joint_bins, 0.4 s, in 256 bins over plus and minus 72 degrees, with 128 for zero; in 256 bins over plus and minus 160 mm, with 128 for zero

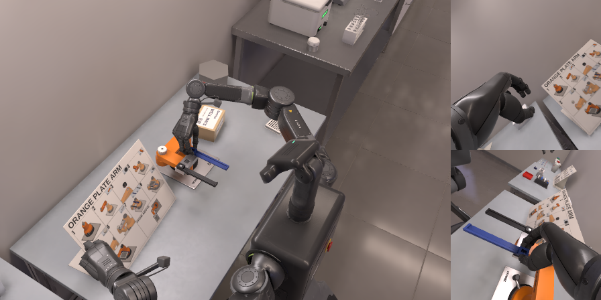R joints 101 44 -91 74 132 -86 -53, 482 -197 238, -24 0 -97, 2 100 -1, 14, tips 14 31 124, 21 60 126, 6 60 125, -10 43 56, -22 41 51. L joints 70 109 -46 128 94 -35 17, 400 369 372, 51 -14 -85, -82 22 -53, 30, tips 15 -24 124, 24 -69 126, 6 -69 125, -10 -40 66, -22 -40 59. Torso joints 280. Base. Camera -118 743 1423, 31 -62 -73, -86 -51 7

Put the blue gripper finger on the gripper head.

128 129 128 129 128 128 128 2 128 128 128 128 128 128 128 128 128 128 128 128 128 128 128 128 128 128 128 128 128 128 79 128 128 128 128 128 128 128 128 128 128 128 128 128 128 128 128 128 128 128
